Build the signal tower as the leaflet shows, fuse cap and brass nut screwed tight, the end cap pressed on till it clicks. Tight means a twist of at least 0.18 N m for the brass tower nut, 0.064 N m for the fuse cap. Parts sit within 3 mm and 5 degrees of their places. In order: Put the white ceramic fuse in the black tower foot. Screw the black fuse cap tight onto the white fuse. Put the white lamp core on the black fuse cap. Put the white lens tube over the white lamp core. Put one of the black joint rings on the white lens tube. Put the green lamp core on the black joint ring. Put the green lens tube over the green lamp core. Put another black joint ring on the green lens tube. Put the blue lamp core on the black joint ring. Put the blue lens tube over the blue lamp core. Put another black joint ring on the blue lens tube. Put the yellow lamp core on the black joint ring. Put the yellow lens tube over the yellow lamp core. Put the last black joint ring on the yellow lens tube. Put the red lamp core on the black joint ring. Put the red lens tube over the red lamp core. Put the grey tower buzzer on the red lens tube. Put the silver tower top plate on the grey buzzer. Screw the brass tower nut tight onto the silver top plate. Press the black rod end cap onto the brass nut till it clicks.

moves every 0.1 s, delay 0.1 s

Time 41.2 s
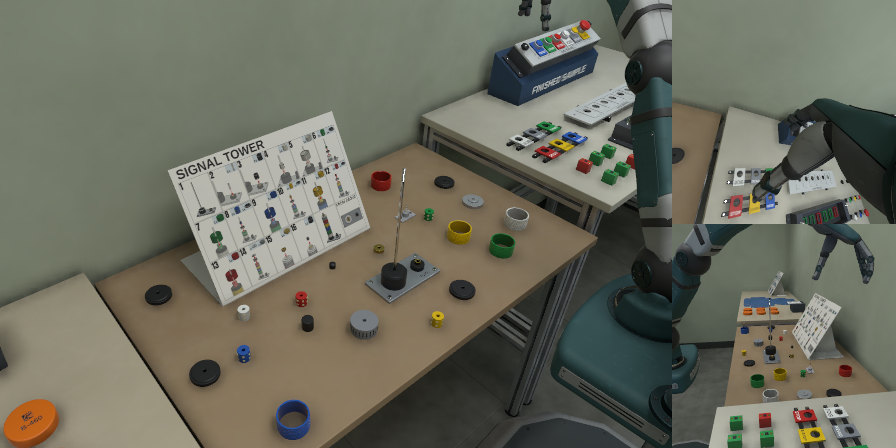C537 R617595577500600500485500599096t515488623i521606624m504606625e637586473

hold
B496500505
B484500518
R500499498 B470499536
B457498551
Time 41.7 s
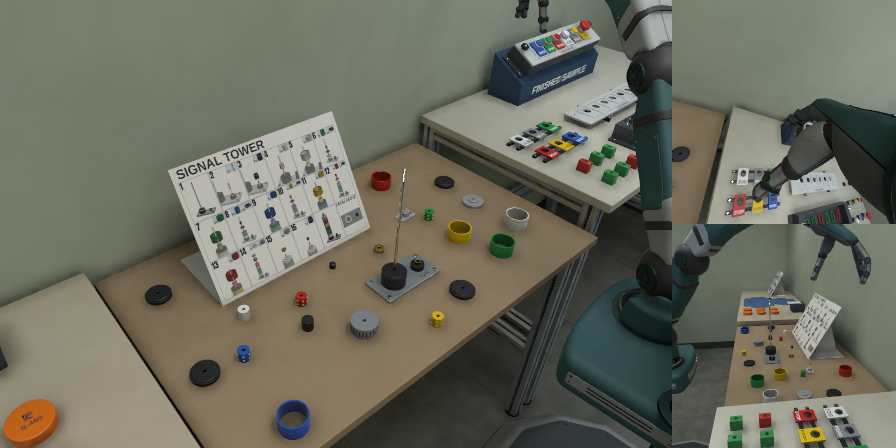C537 R614595573500600499482501598096t515488623i521606624m504606625e637586470

R500499498 B449497561
R500500500 B445497564
B447497562
B453497555
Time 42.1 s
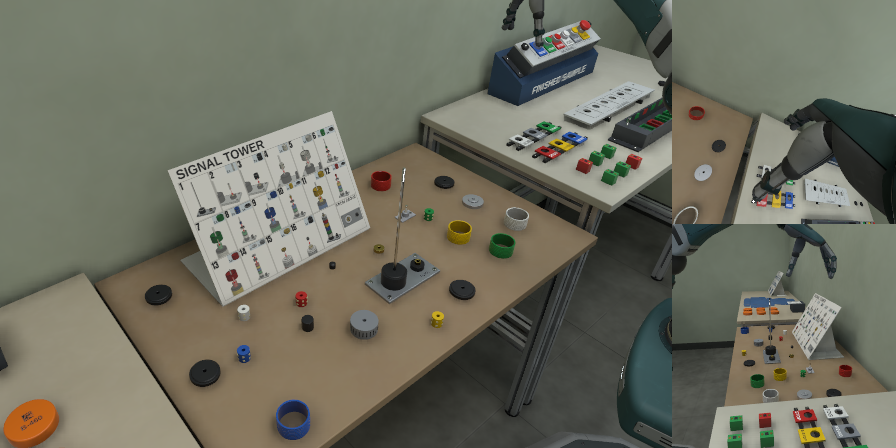C537 R602595548500600500464500593096t515488623i521606624m504606625e643586452

B464498543
R499501501 B477499525
R499501502 B492500510
R500501502 B501500508
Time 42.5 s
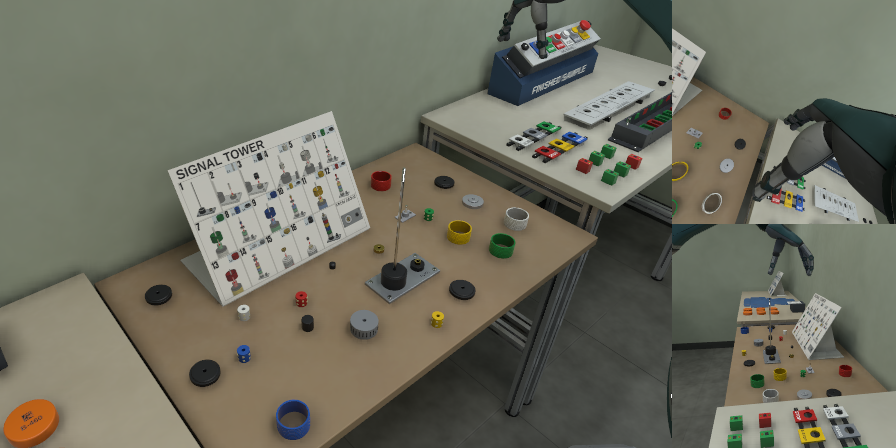C537 R597595531500600500454500589096t515488623i521606624m504606625e650586439

B505500519
R499500499 B507500533
B509500545
B511500554
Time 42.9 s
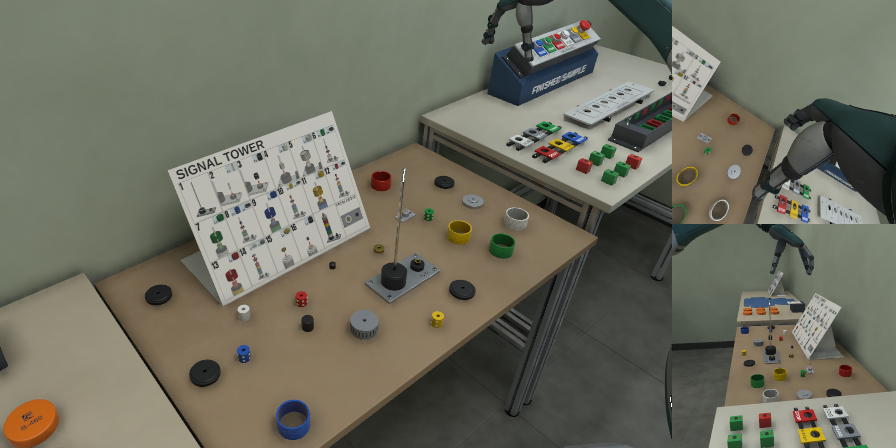C537 R582595525500600499446500584096t515488623i521606624m504606625e643586437

R500500500 B513500563
R500499499 B515501570
B515501575
R499500499 B516501576
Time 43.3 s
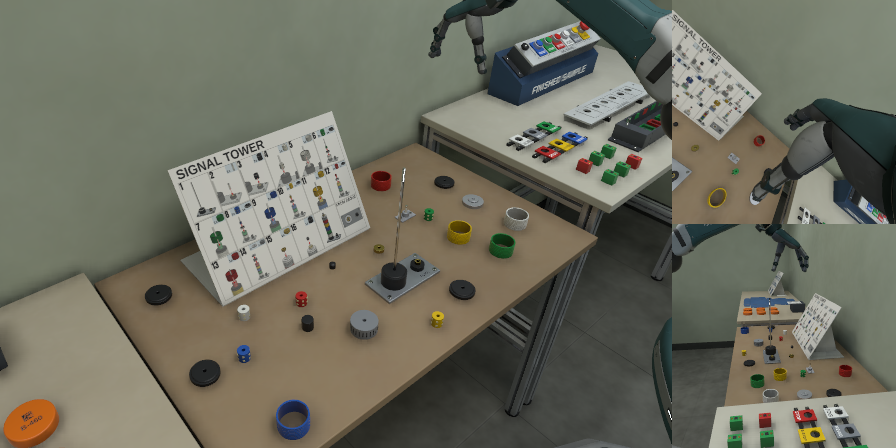C537 R555595506500600499432500574096t515488623i521606624m504606625e632586432

B516501577
B516501577
B515501573
B514501567
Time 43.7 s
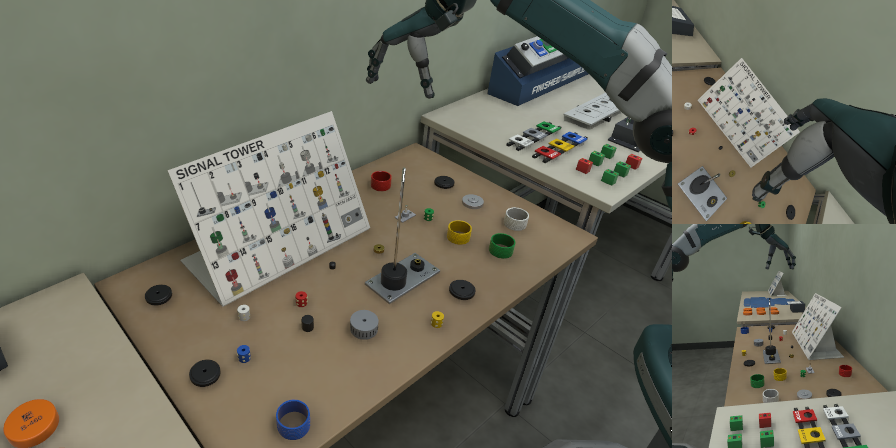C537 R525595476500600499417500556096t515488623i521606624m504606625e617586421

B512501560
R500500500 B511500551
R501499501 B509500540
B506500529
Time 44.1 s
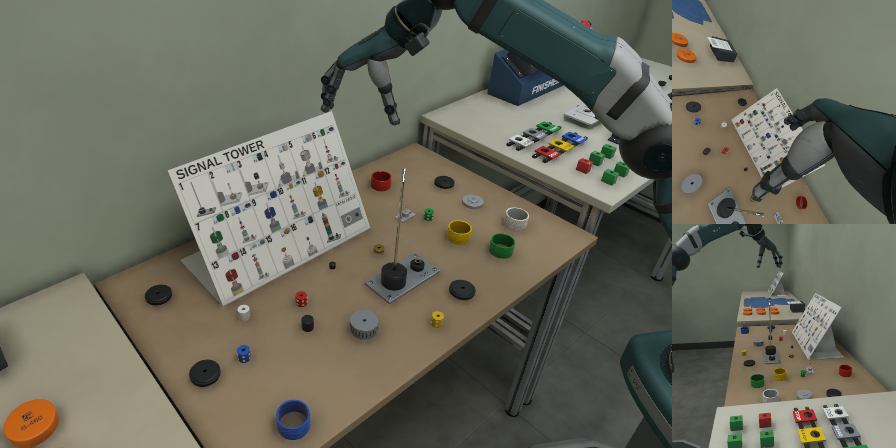C537 R508595450500600500409500541096t515488623i521606624m504606625e608586410

B503500517
R501500501
hold
hold
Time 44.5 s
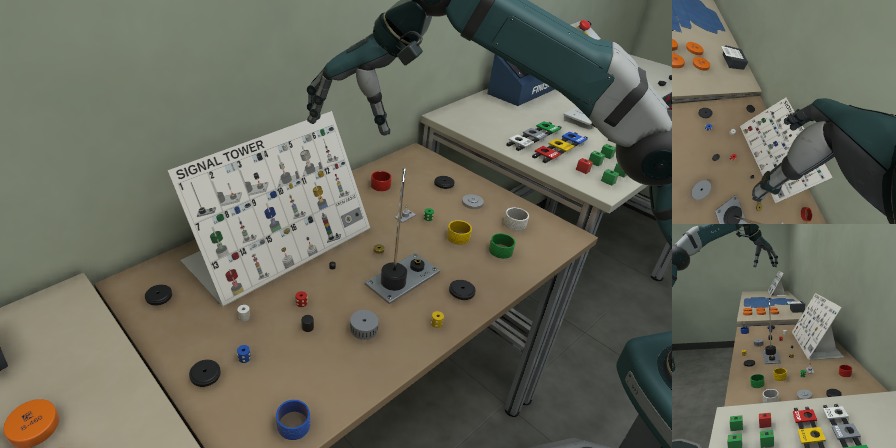C537 R504595443500600500407500537096t515488623i521606624m504606625e605586406

hold
R500500500 B500500500
Ri499500500m500496500
Ri497500500m500476497
Ri496500500m501449480
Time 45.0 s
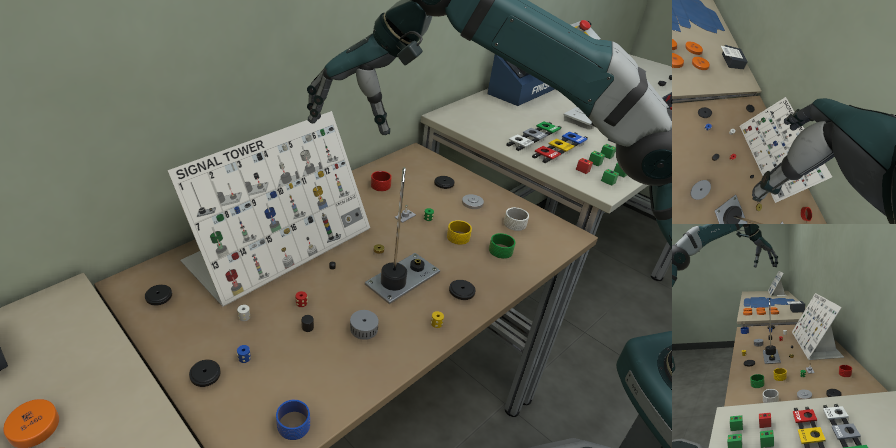C537 R505595443500600500407500538096t515488623i521606624m504606625e605586407

Ri495500500m502445456
Rm502465456
Rm501487472
hold
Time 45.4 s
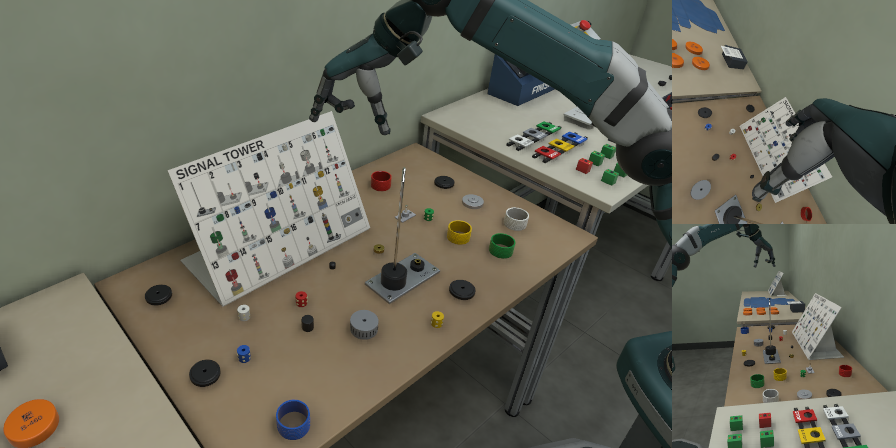C537 R505595443500600500407500538073t515488623i516605624m506546587e605586407

Rm500499495
hold
hold
hold
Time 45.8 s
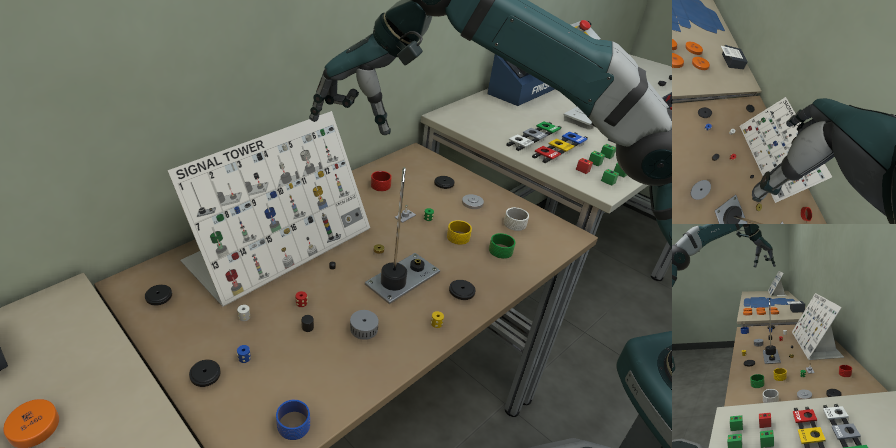C537 R505595443500600500407500538072t515488623i515605624m506544575e605586407

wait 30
R501501501t500501501i500498501
R503506506500501500500t500512502i500483502
R506512513500503500500t500512501
R509520522500505500500t500513501i500487500
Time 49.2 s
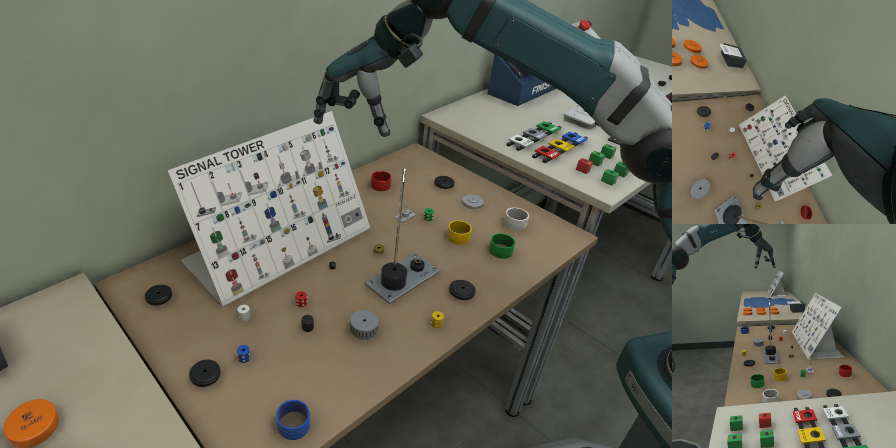C537 R506598445500600500408501539058t515495624i515591626m506544575e607584407

R513526529500506500500t500508500i500491499
R515530534500507500500i500489500
R517532537500507500500t500503498i500488500
R517534540500507500500t500508499i500488500
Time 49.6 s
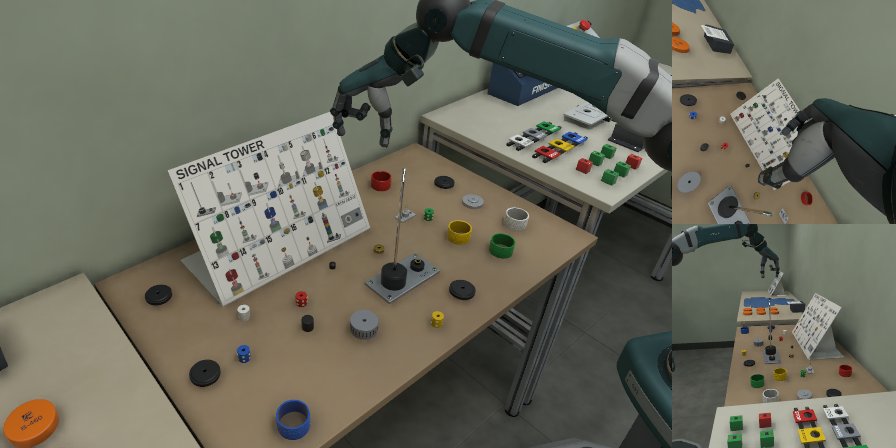C537 R511609457500600499412501547044t515504625i515581625m506544575e613581407

R517535541500507500500t500511500i500488500
R517536541500507500500t500511500i500490500
R517536541500507500500t500511500i500495500
R517535540501507500500t500510500i500497500
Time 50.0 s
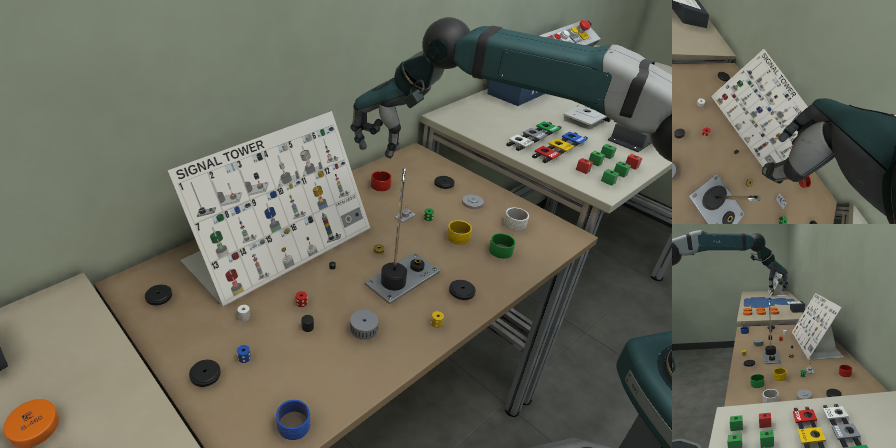C537 R519626476501600499418501558024t515516624i515567626m506544574e617581412

R517535538501507500500t500510500
R518535537500507500500t500501499i500496499
R519535538500507500500t501510497i502487496m500500498
R520536538501507501500t500503499i500497499m500500499
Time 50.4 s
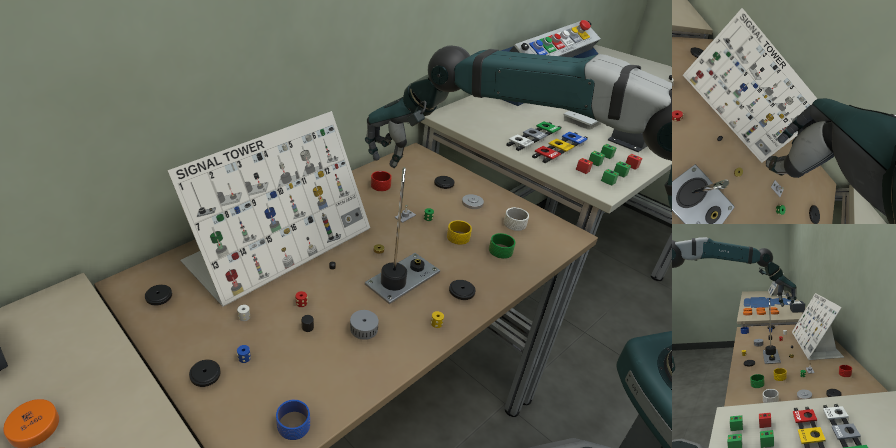C537 R525639490501600499424501565016t515523624i516564625m506544574e617582416

R520535536501507501500t501513498i501490497m500500498
R520535535500507500500t501520495i502485494m500500497
R518535537500506500500t499499502i499507502m500500501
R518535538501506500500
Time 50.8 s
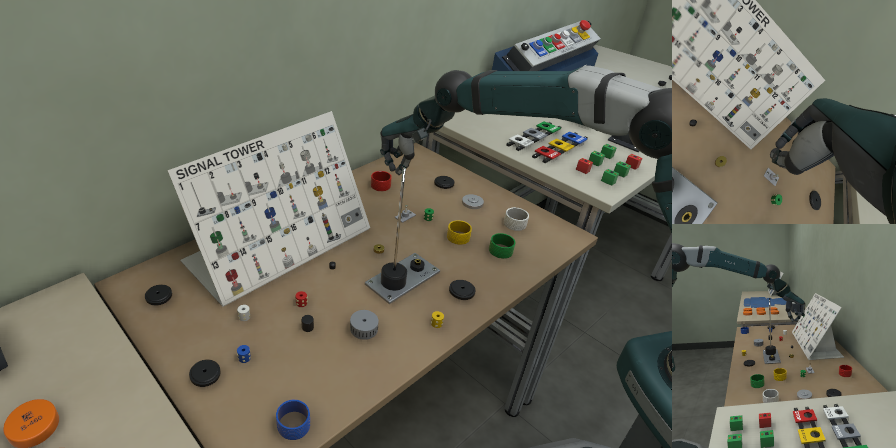C537 R533655505500600499431501573000t516539621i517550621m506544571e616586423

R519535539501506500500t499490503m500500502
R520535538500506500500i499505501m500500501
R519535536500506500500
R517531531500505500500
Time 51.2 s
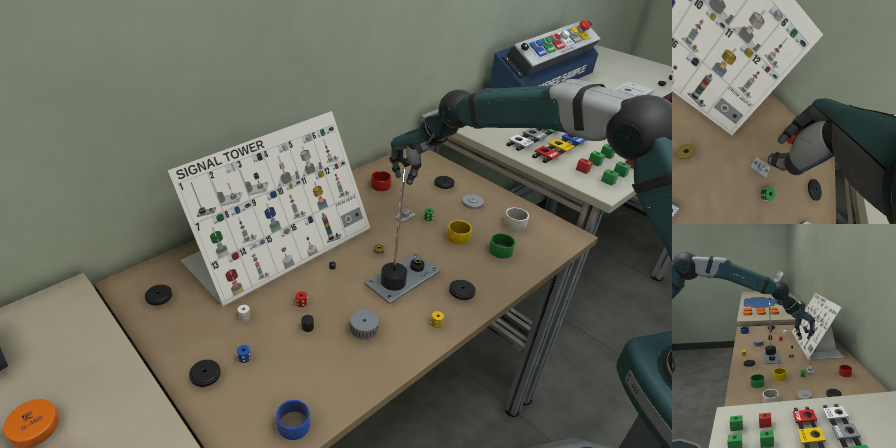C537 R541670522500600499438501579011t515529624i515565625m506544574e614592433

R515525525501504500500
R512519519501503500500
R508514514500502500500
R505508508500501500500
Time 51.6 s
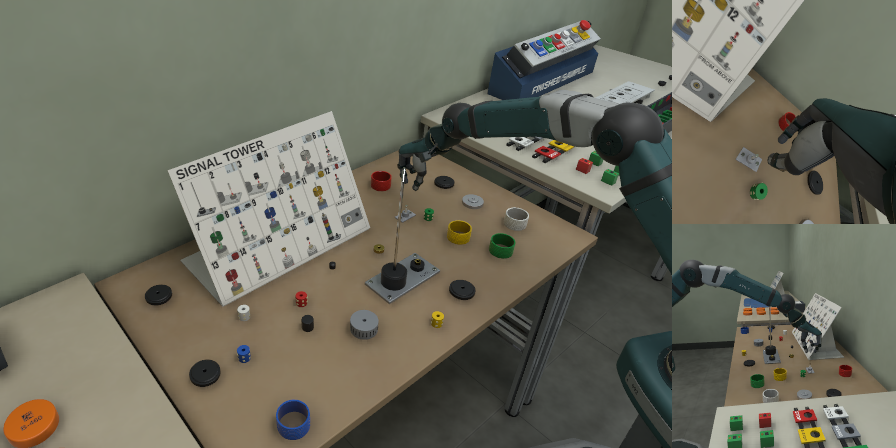C537 R546681532500600499443501582011t515529624i515565625m506544574e614599441

hold
hold
hold
R498510499
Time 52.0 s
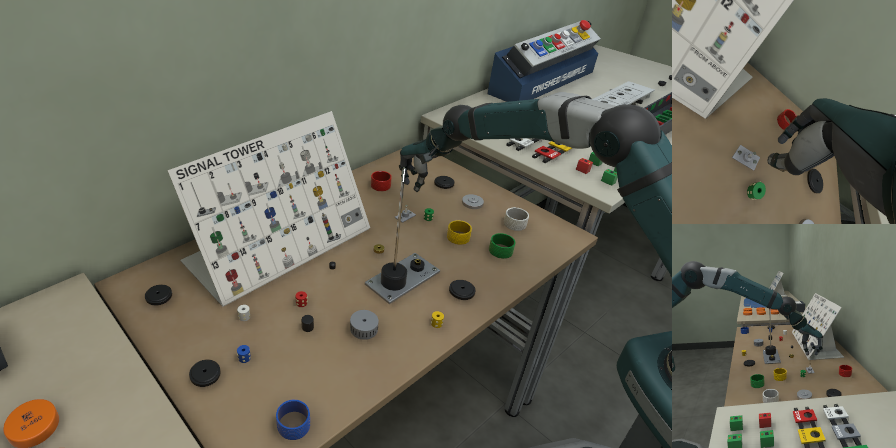C537 R547682533501600500443501582011t515529624i515565625m506544574e614600442

R497519497
R496526497
R497528497500499500500
R497523497
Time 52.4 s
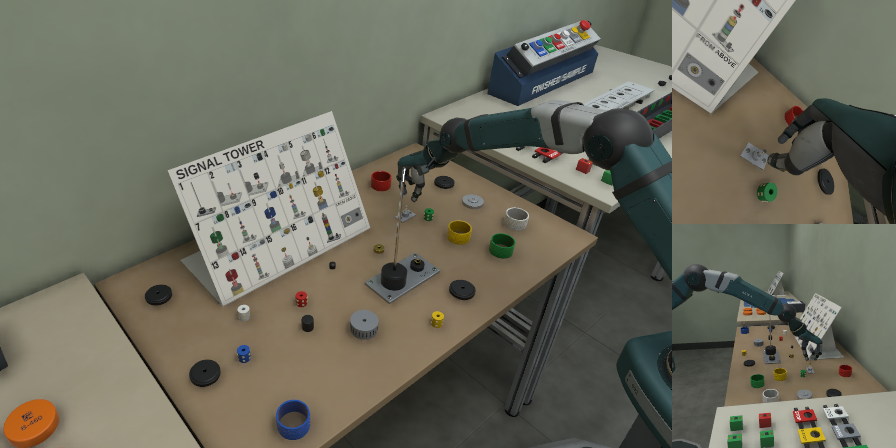C537 R546691532500600499443501582011t515529624i515565625m506544574e612603443

R498516497
R499509498
hold
hold
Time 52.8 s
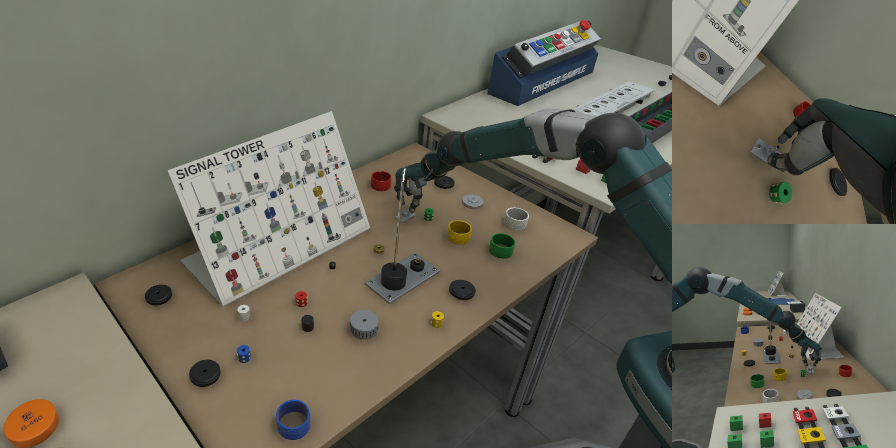C537 R545697531500600499443501582011t515529624i515565625m506544574e611605445

hold
R499499499
R498500499
hold
hold
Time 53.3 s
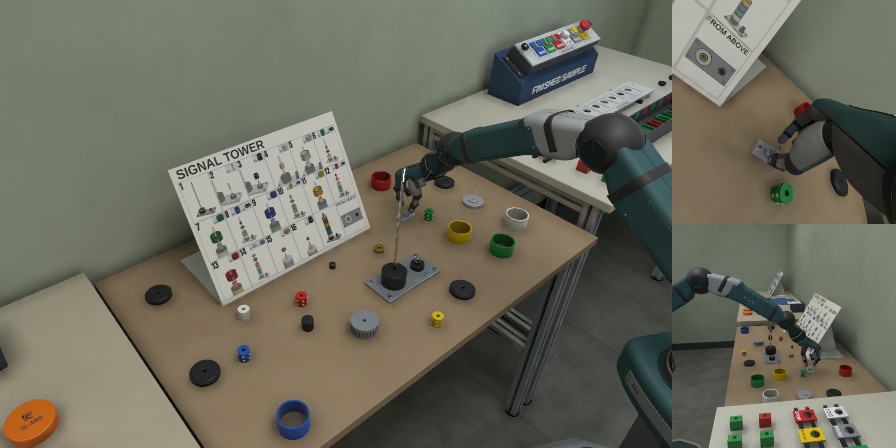C537 R545697531500600499442501582011t515529624i515565625m506544574e611605445

hold
Rt500505500i500495500
hold
Rt500505500i500495500
Rt500505500i501495500
Rt500504500i501496500
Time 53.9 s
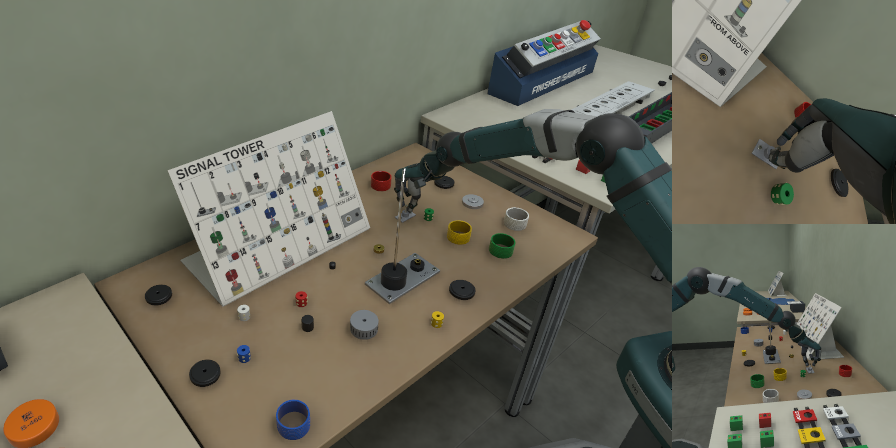C537 R545697531500600499442501582004t515533624i515560625m506544574e611605445

Rt500502499i500497499
Rt500504499i500496499m500500497
Rt500502499i500498499m500499500
Rt500503499i500497499m500500498
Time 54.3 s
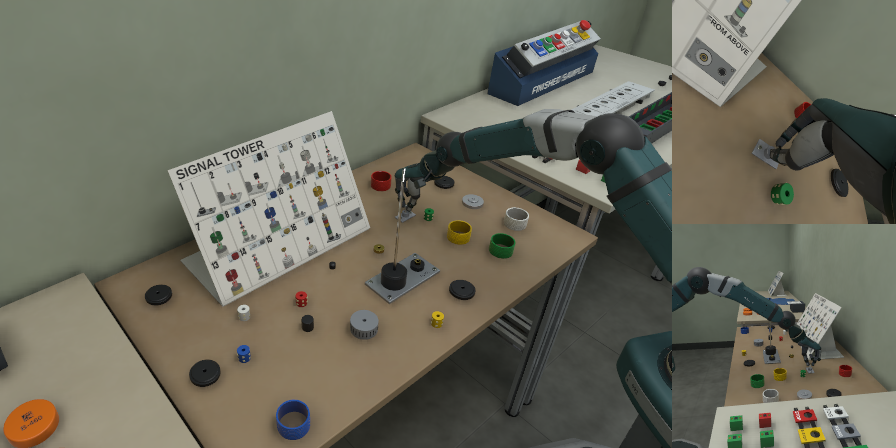C537 R545697531500600499442501582000t515537624i516556625m506544574e611605445

Rm500500498
R500495500m500500497
R500486499m500500497
R500478495500499500500m500500497
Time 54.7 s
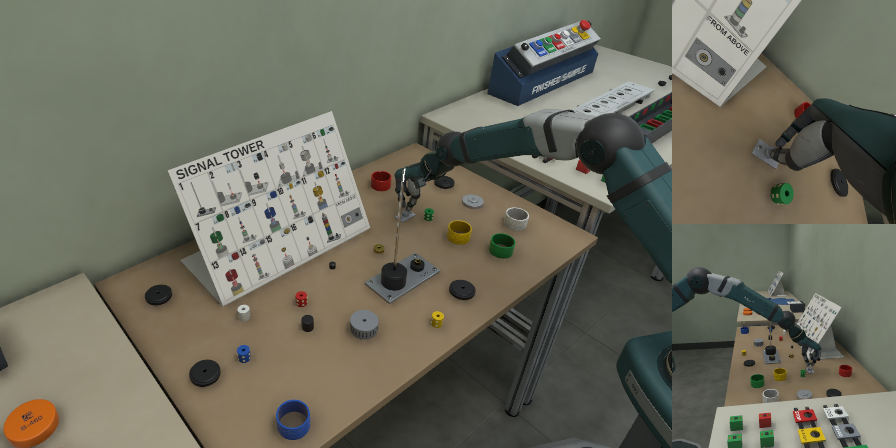C537 R545696531500600499442501582000t515537624i516556625m506544571e611605445

R500471488
R500469477500498500500
R501471464500496500500
R502477455500495500500
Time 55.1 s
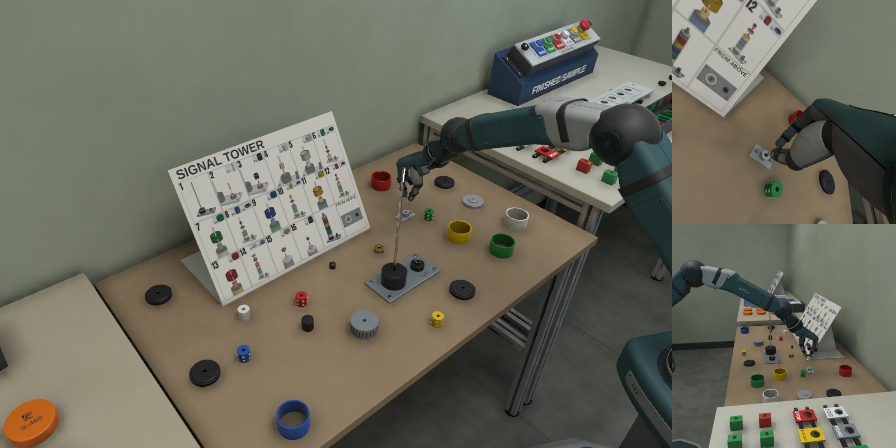C537 R545683523500600500440500580000t515537624i516556625m506544569e615594435

R502483450500495500500
R502490448499494500500
R501496446499494499500
R500504449499494499500
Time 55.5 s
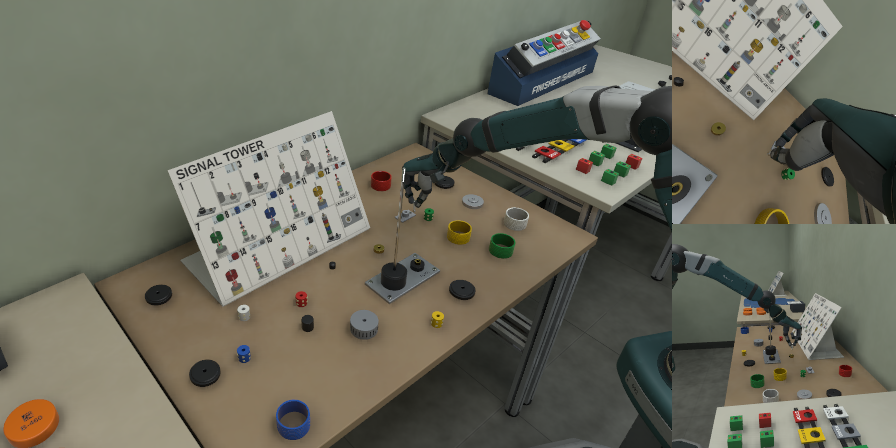C537 R546677502500600500434500575000t515537624i516556625m506544568e621583422

R500511453499494499500
R500518461499495500500
R499522472499496500500
R498521483
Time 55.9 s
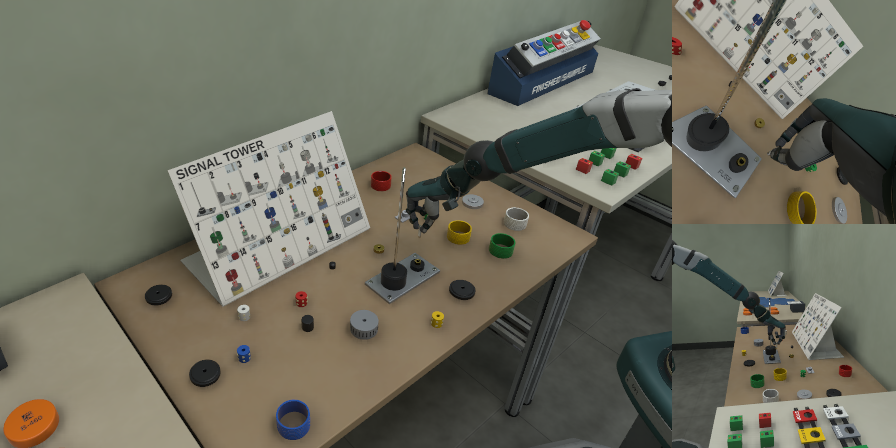C537 R547681485500600500429500570000t515537624i516556625m506544568e622580416

R498519491
R499512496500499500500
R500506498
hold
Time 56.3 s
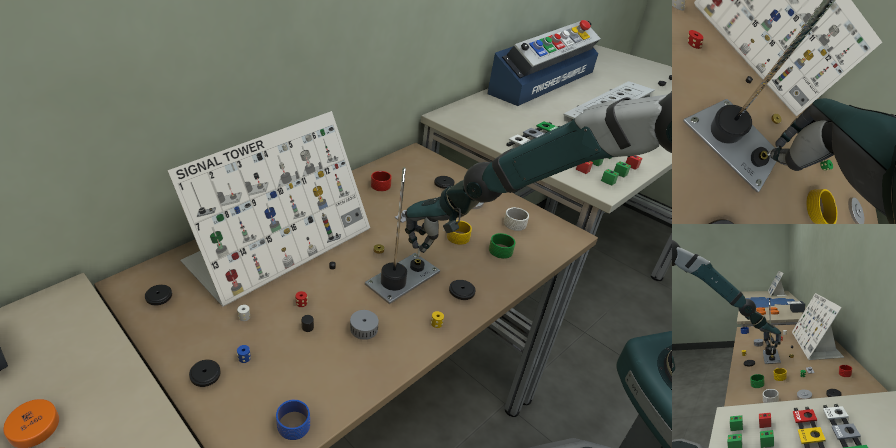C537 R546689480500600500427501568000t515537624i516556625m506544568e620581417

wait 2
R499500500
R499502500
R499504500
R500505499
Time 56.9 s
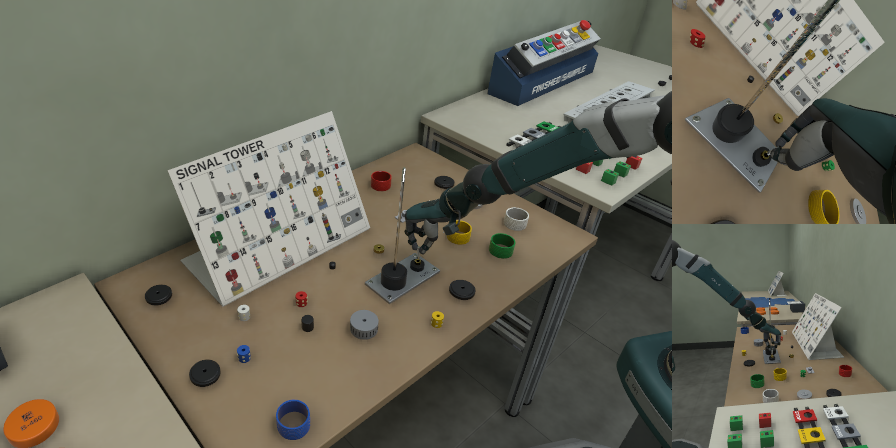C537 R546690480500600500427501568000t515537624i516556625m506544568e620581417

R500504499
R500504499
R501503500
R501503500
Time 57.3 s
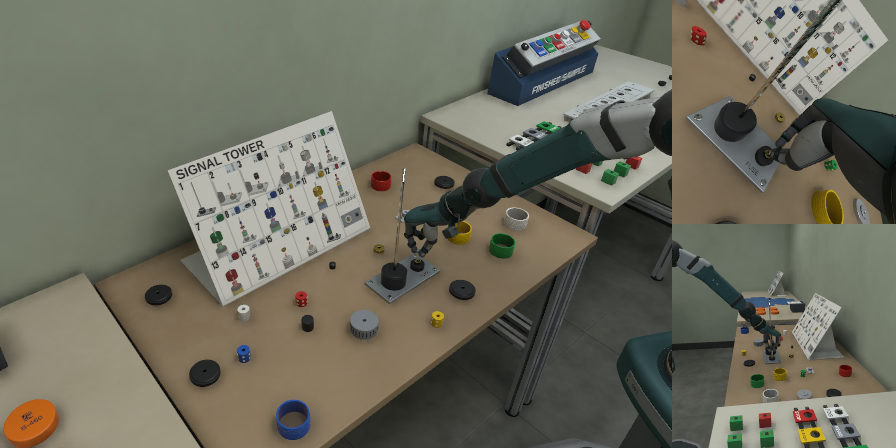C537 R546692480500600500427501568000t515537624i516556625m506544568e619582418

R500504500
R500505499
R500505499
R500505500
